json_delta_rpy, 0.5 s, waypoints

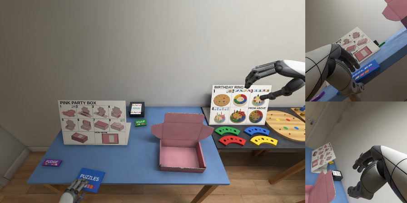R 486 -353 1327, 27 39 -88, 50 72 47, 48, tips 13 19 134, 25 83 135, 7 83 135, -11 84 131. L 337 346 818, 68 -13 -73, -71 13 -69, 38, tips 14 -24 134, 25 -79 135, 7 -78 135, -11 -78 131. Base. Head 0 41. Camera 136 -2 1588, 75 0 -66, 0 -100 0

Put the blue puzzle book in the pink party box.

{"right": {"position": {"x": 0.0, "y": 0.1, "z": 0.0}, "thumb": {"thumb_x": 0.3, "thumb_y": 0.1, "thumb_z": 0.2}, "index": {"index_x": 0.0, "index_y": 0.3, "index_z": 0.0}, "middle": {"middle_x": 0.0, "middle_y": -0.1, "middle_z": 0.0}, "ring": {"ring_x": 0.0, "ring_y": 0.2, "ring_z": 0.0}}, "left": {"position": {"x": 9.8, "y": -1.4, "z": -11.3}, "rotation": {"roll": -2.2, "pitch": -11.4, "yaw": 0.3}, "grip": 0.36, "thumb": {"thumb_x": -0.1, "thumb_y": -0.1, "thumb_z": 0.1}, "index": {"index_x": 0.1, "index_y": 0.7, "index_z": 0.0}, "middle": {"middle_x": -0.2, "middle_y": 1.1, "middle_z": 0.5}, "ring": {"ring_x": 0.0, "ring_y": 0.3, "ring_z": 0.0}}, "base": {"forward": 0.1, "left": 0.2, "turn_left": 0.0}}
